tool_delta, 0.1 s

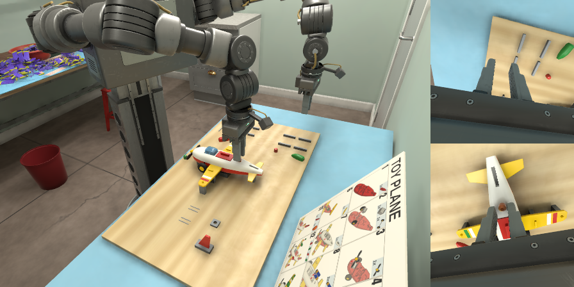R 48 469 625, 0 100 -1, -49 0 -87, 19. L 297 446 846, 0 100 0, -49 0 -87, 24. Camera 1364, -3 56 82, 100 4 0

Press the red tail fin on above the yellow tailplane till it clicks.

R502511489500500500500 L500500500
